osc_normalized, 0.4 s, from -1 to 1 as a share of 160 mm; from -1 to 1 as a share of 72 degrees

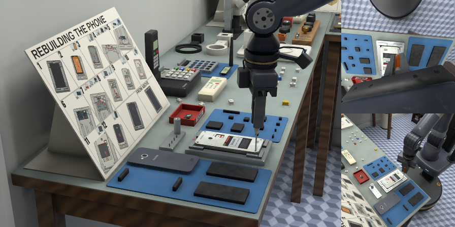R 428 59 93, 1 0 -100, -37 93 0, 13. Base. Camera 253 1055 537, 32 -86 -39, -94 -34 -2

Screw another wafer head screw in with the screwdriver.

[0.001, -0.004, 0.040, 0.000, 0.005, 0.156, 0.99, 0.000, 0.000, 0.000]
